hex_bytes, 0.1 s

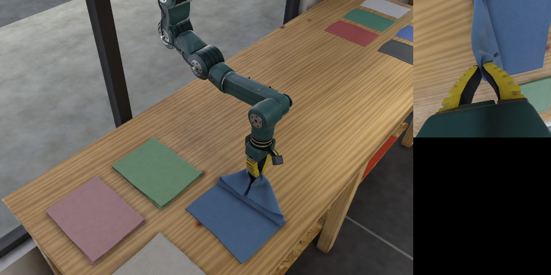R 149 912 781, 0 100 0, -73 0 -68, 3. Base. Camera 1026, -1 70 72, 100 1 0

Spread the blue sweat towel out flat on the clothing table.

7E16E78468048047E5F7A800800800
